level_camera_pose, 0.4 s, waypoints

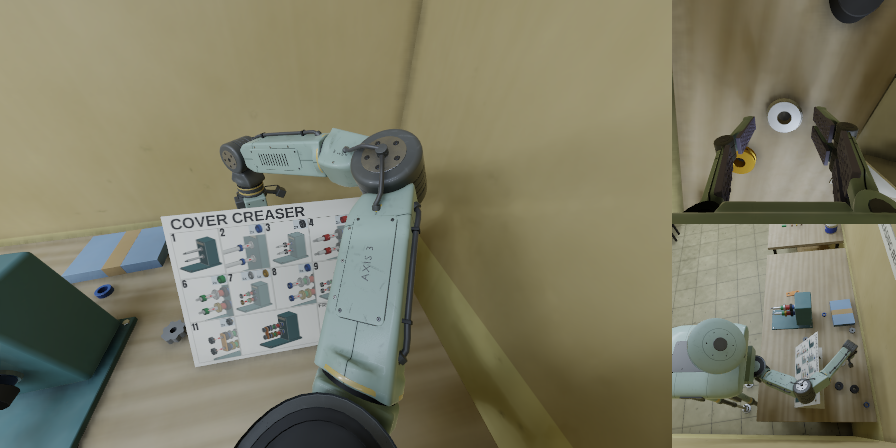R -216 454 495, 0 100 0, 45 0 -90, 72. Base. Head -12 40. Camera 504, 0 64 76, 100 0 0
R446614374500600500545500410072 B500500500 E500500

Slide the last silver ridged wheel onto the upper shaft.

R445621374
